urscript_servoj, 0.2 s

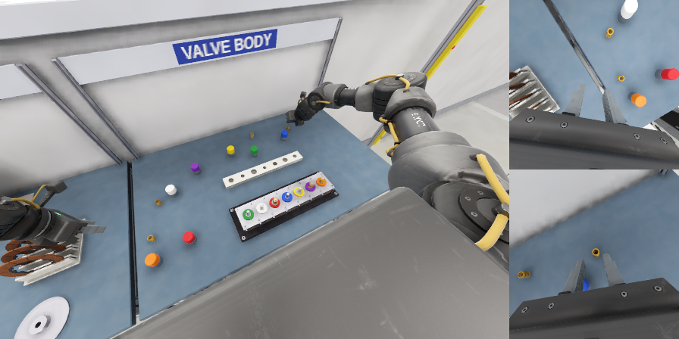R joints 85 51 -112 69 -33 -15 -58, 705 -526 88, 59 -15 -79, -25 -97 0, 33. L joints 109 57 -123 123 -55 -6 -73, 467 325 152, 20 -19 -96, -70 -71 0, 33. Torso joints 825. Base. Camera 117 -31 652, 54 -26 -80, -43 -90 0
servoj([1.4775, 0.8843, -1.9489, 1.1973, -0.5776, -0.2626, -1.0125]) # right
rq_move(177) # right
servoj([1.8998, 0.9938, -2.1526, 2.1458, -0.9575, -0.0993, -1.2687]) # left
rq_move(178) # left
set_torso([0.825])
set_base([0.000, 0.000, 0.0000])

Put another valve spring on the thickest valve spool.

servoj([1.3961, 0.8244, -1.9499, 1.0699, -0.5023, -0.2224, -1.0349]) # right
servoj([1.9006, 0.9957, -2.1528, 2.1482, -0.9578, -0.1001, -1.2686]) # left
set_base([0.000, 0.000, 0.0002])
